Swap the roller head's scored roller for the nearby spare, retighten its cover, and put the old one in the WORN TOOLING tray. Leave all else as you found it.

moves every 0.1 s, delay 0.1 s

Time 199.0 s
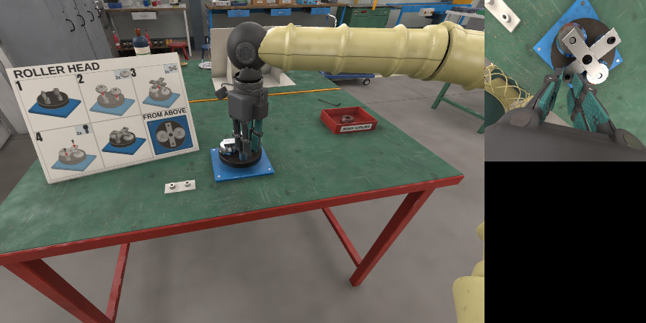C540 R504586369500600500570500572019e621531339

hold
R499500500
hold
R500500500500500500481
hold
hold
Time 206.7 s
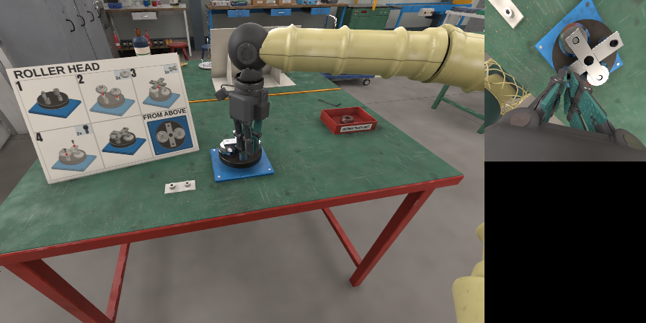C540 R505587369500600500568500573008e622532340

R496500498500532500500e496491498
R494500497500546500500e495486496
R493500498500551500500e493483496
R493500499500552500500e492482495
R493500500500552500500e492482495
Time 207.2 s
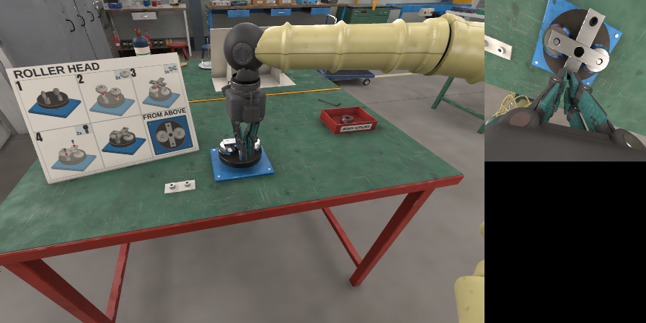C540 R502586368500600500598500521008e619526339

R493500501500552500500e492481495
R493500503500552500500e492480494
R494500504501553500500e490481494
R495500505501553500500e490481493
R496500506500553500500e490480492
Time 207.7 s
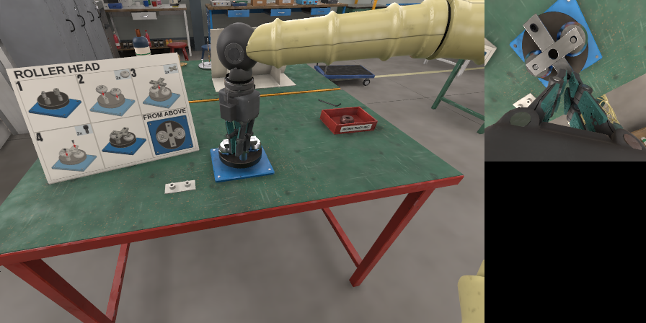C540 R499586369500600500571500429008e614516336

R497500507500555500500e490479491
R498500507501555500500e490479490
R500500507501554499500e490478489
R501500507501556499500e489477488
R503500507501557500500e489476486
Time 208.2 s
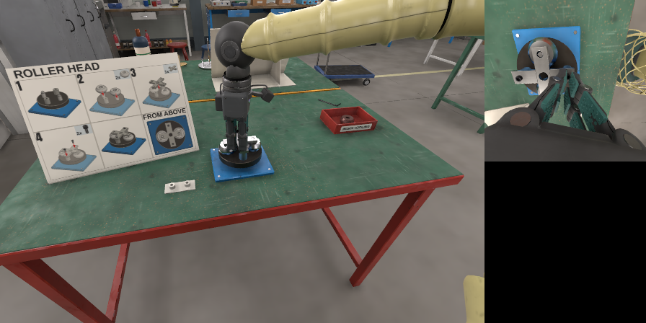C540 R498586372500600500476499403008e608505331

R504500506501558500500e489475484
R505500505500557499500e488475483
R506500503500556499500e486474481
R507500501501557499500e486472479
R507500499501557499500e483471478
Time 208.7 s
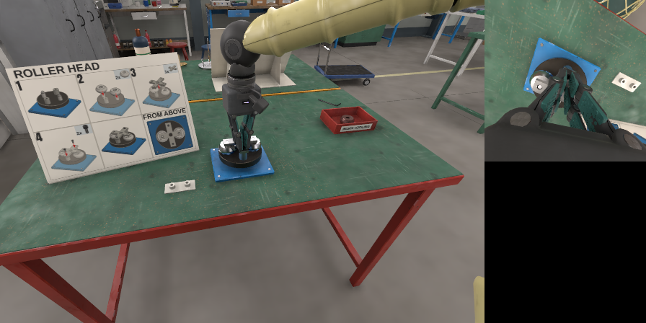C540 R501586375499600499403499477008e602491322

R507500498500557499500e480471476
R506500496500557499500e476470475
R505500495500557499500e472470473
R504500494500558499500e468470472
R503500495500546499500
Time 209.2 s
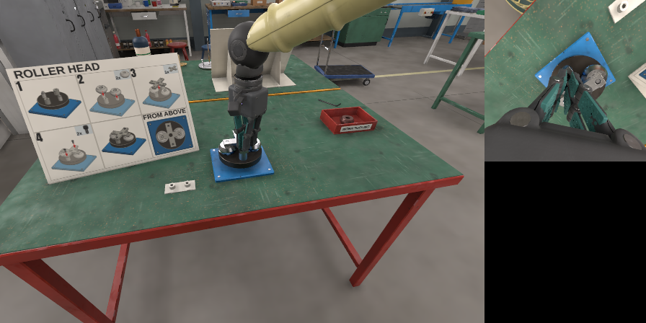C540 R504587374499600500434499575008e591476309

R501500497500523499500
R500500499499506500500
hold
R500500500500500500500
R500500500500500499514
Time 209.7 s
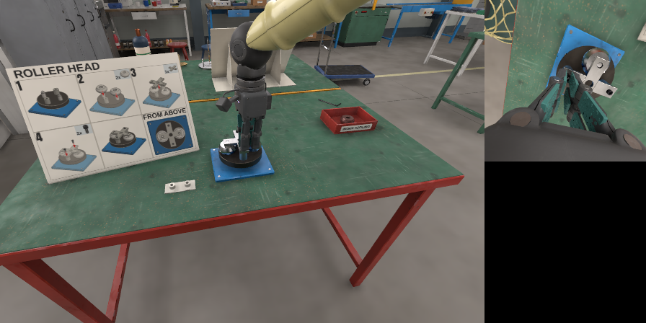C540 R505586372500600500471500596008e584470303

R500500500500500500511
hold
hold
R498499501500488499500
R496500503500466499500e519517518
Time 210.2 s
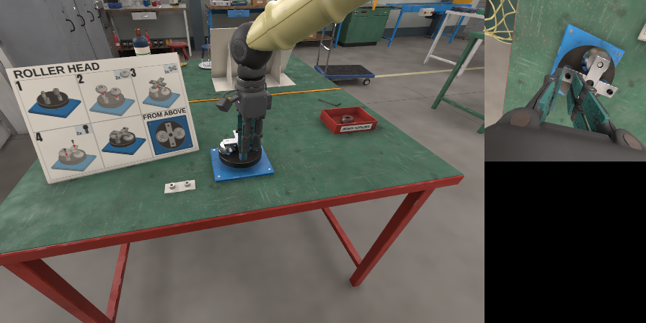C540 R505587372500600500472500596019e584470303

R496501505500449500500e530527527
R496501506500444501500e530530527
R494499504500442500500e526530526
R492499502500442500500e521529525
R493500501500443500500e518528523
